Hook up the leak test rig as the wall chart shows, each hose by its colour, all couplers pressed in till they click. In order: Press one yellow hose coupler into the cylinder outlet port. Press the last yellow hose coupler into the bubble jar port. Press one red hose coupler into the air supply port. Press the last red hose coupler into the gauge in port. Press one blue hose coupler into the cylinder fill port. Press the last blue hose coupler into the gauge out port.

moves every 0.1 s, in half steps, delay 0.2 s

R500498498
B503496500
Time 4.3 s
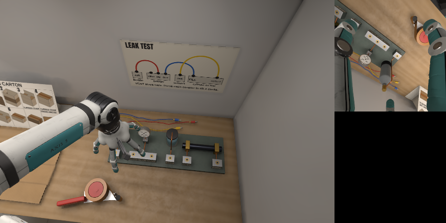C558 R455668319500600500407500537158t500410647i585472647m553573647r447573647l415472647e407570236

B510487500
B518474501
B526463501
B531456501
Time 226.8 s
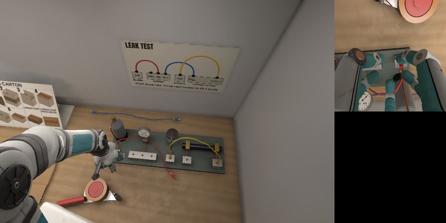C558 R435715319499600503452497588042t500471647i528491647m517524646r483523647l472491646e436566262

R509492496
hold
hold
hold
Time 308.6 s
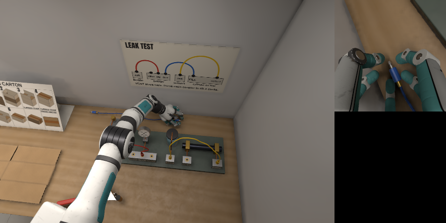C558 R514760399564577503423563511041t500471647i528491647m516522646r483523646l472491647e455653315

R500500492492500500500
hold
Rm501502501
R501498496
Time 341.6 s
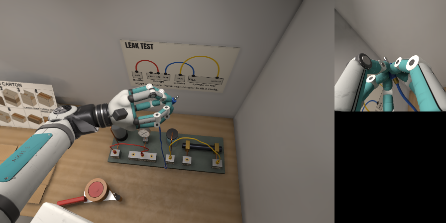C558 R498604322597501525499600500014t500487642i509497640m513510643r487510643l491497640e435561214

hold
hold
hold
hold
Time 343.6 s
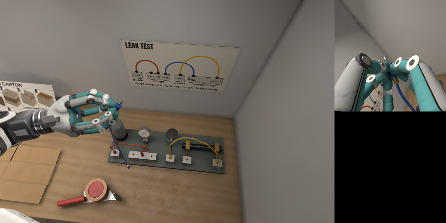C558 R460604318597501525499600500014t500487642i509497640m513510643r487510643l491497640e397561210

B488522500
B493514500
hold
hold
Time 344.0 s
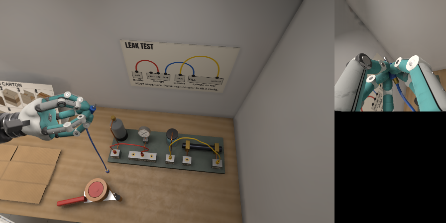C558 R445604316597501525499600500014t500487642i509497640m513510643r487510643l491497640e381561208

hold
hold
hold
hold
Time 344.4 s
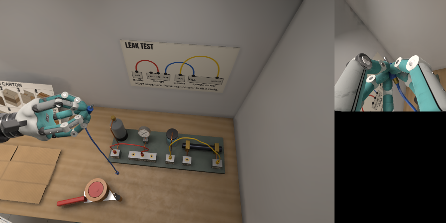C558 R445604316597501525498600500014t500487642i509497640m513510643r487510643l491497640e381561208

hold
hold
hold
hold
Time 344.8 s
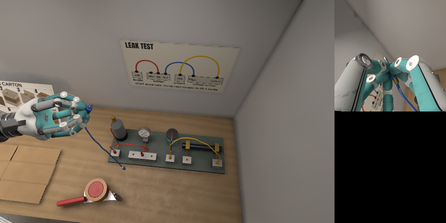C558 R445604316597501525499600500014t500487642i509497640m513510643r487510643l491497640e381561208

hold
hold
hold
hold
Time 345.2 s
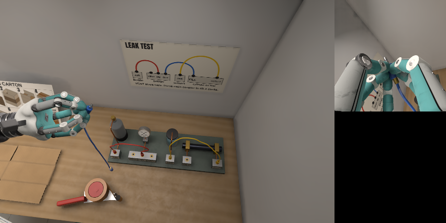C558 R445604316597501525499600500014t500487642i509497640m513510643r487510643l491497640e381561208

hold
hold
hold
hold
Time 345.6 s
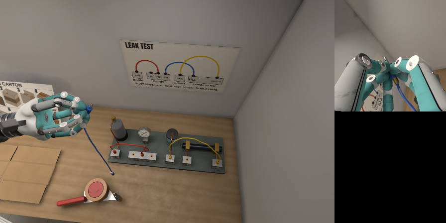C558 R445604316597501525499600500014t500487642i509497640m513510643r487510643l491497640e381561208

hold
hold
hold
hold
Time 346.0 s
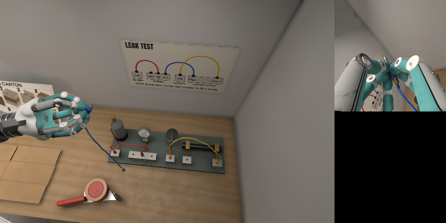C558 R445604316597501525499600500014t500487642i509497640m513510643r487510643l491497640e381561208

hold
hold
hold
hold
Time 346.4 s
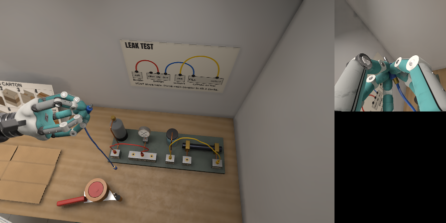C558 R445604316597501525499600500014t500487642i509497640m513510643r487510643l491497640e381561208

hold
hold
hold
hold
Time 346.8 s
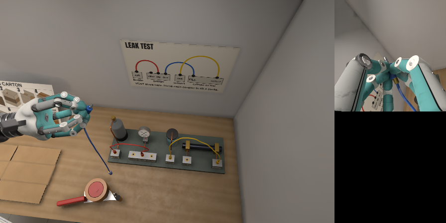C558 R445604316597501525499600500014t500487642i509497640m513510643r487510643l491497640e381561208

hold
hold
hold
hold
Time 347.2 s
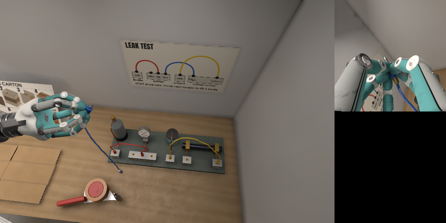C558 R445604316597501525499600500014t500487642i509497640m513510643r487510643l491497640e381561208

hold
hold
R500500498
R498510498
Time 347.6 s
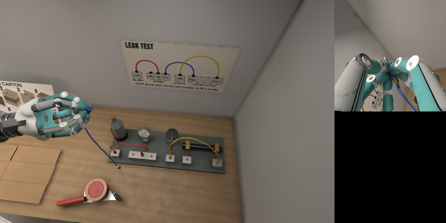C558 R445604316597501525499600500014t500487642i509497640m513510643r487510643l491497640e381561208

R497524495
R497536495500498502500
R495544495
R495548495500498502500
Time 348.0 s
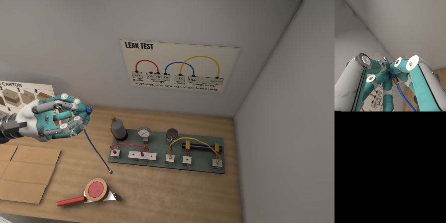C558 R444606316597501525499600500014t500487642i509497640m513510643r487510643l491497640e381561209

R497546495
R501544496500498502500
R500540498500498502500
R503536496
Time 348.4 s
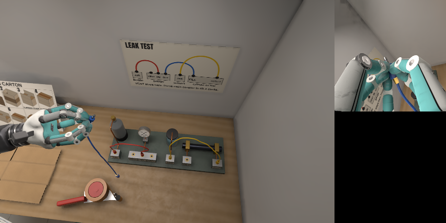C558 R442618315596502527498600500014t500487642i509497640m513510643r487510643l491497640e382560214

R507532497500502502500
R515528497500504502500
R525526497500506502500
R536524495500508502500
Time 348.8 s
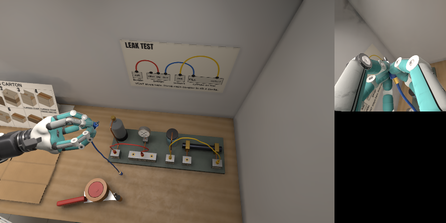C558 R443625315596504526496600499014t500487642i509497640m513510643r487510643l491497640e382560220

R542520492500508502500
R546520493500508500500
R548522493500506500500
R552522496500506502500
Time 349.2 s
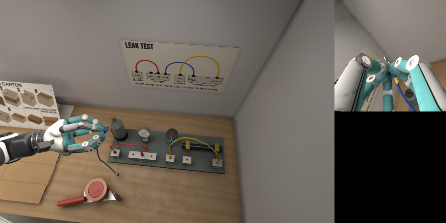C558 R450630314598504522496600499014t500487642i509497640m513509643r487509643l491497640e382560224

R552520494500508502500
R546522495500508502500
R540526496500506502500
R535528497499506504500
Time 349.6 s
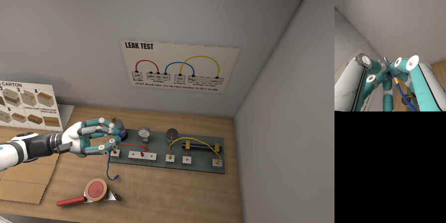C558 R462636313599505516495600499014t500487642i509497640m513509643r487509643l491497640e384561234

R533528496501506506500
R533528496500506508500
R533530496498506508500
R532530494499506506500
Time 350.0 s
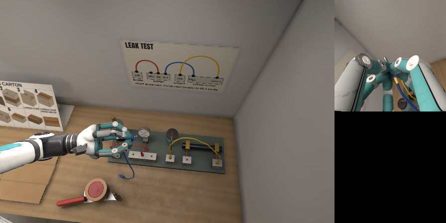C558 R468641313599508512492600499014t500487642i509497640m513509643r487509643l491497640e387561239

R531532496501506506500
R532532494500506508500
R532532494498506508500
R532530494499506506500
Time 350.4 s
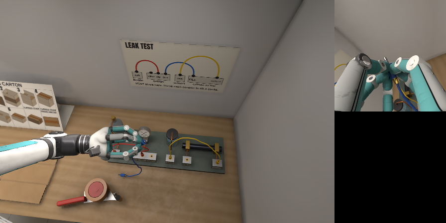C558 R476649312599514506486599500014t500487642i509497640m513509643r487509643l491497640e391564246

R529532496501506506500
R529532496501506506500
R529532496500506508500
R530534494500506510500
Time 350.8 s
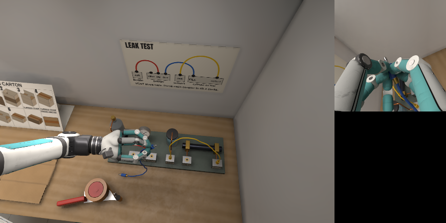C558 R482656311598518502482598500014t500487642i509497640m513509643r487509643l491497640e394566251

R530534494500504510500
R529534496500504512500
R531530496501506515500
R529530496501506515500
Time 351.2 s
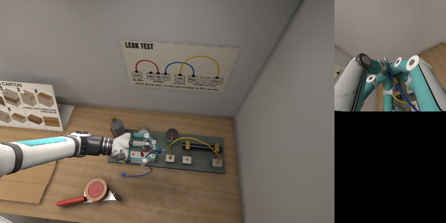C558 R488664311597524498476597501014t500487642i509497640m513509643r487509643l491497640e399568256

R529530496501506515500
R529530498501506515500
R531528498503506515500
R531530498503506515500
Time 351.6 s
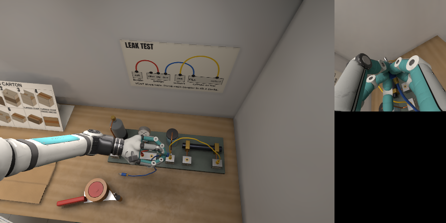C558 R495671310594534494466594503014t500487642i509497640m513509643r487509643l491497640e403570258

R531532496501506515500
R531534496501504515500
R531534496501504515500
R531532496501506515500
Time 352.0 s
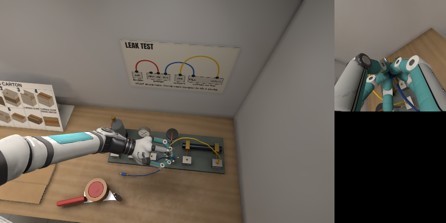C558 R502678310589544490456590506014t500487642i509497640m513509643r487509643l491497640e408573261

R529532496501506515500
R523526496502504513500
R515516497502502509500
R507506497501502504500
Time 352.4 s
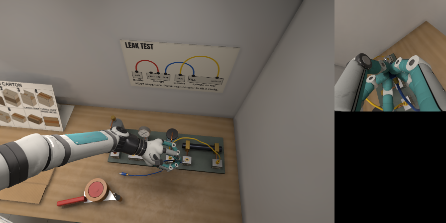C558 R509687309583555487446584509014t500487642i509497640m513509643r487509643l491497640e415578264

hold
hold
hold
R500498498
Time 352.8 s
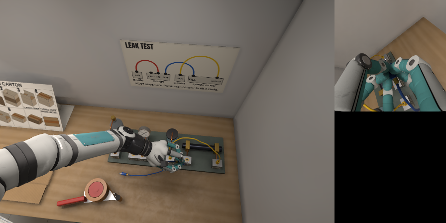C558 R510689309581557486444582510014t500487642i509497640m513509643r487509643l491497640e416578264

hold
R498498498
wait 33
R505504497501502504500
R511510498502504509500
R518518500503506515500
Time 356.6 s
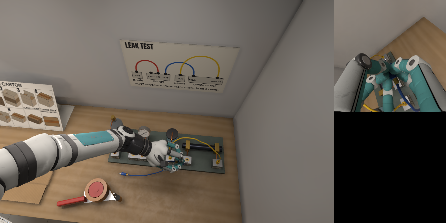C558 R510689309581557486444582510014t500487642i509497640m513509643r487509643l491497640e416578264

R520526500504508519500
R522526500506510520500
R520526500506510520500
R520524500506510520500
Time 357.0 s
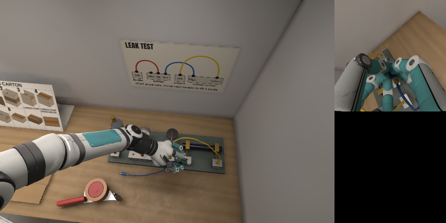C558 R514694309572567484435574515014t500487642i509497640m513509643r487509643l491497640e421582265

R520522500506510520500
R518520502506508522500
R518520502506508522500
R516520501506510520500
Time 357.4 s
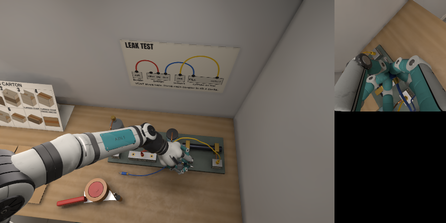C558 R518699310562576482427565523014t500487642i509497640m513509643r487509643l491497640e425585266

R512518500507510518500
R510516502507510518500
R510514502509512518500
R510514500511512518500
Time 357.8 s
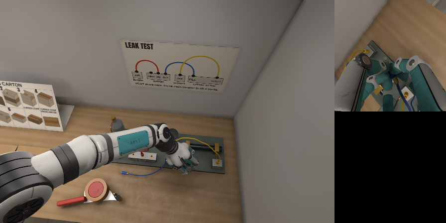C558 R521705311547586482420551532014t500487642i509497640m513509643r487509643l491497640e432590267

R510512500511512516500
R510512502509512516500
R508514502509512516500
R507514504511512516500
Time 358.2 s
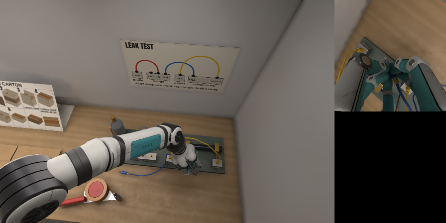C558 R523708311535592484418539542014t500487642i509497640m513509643r487509643l491497640e435594267

R508510502511512518500
R506510501509512518500
R506512503509512516500
R506510503509512516500
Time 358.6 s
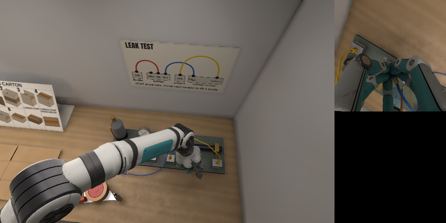C558 R525711312522597488418525552014t500487642i509497640m513509643r487509643l491497640e440599266

R504510503511510516500
R503510505511512514500
R503508505513514515500
R501508506514514513500
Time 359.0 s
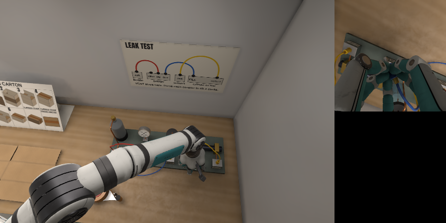C558 R526715314507600495421509561014t500487642i509497640m513509643r487509643l491497640e446606266

R501506504514512513500
R501508504514512513500
R501508506514514511500
R499508506514514511500
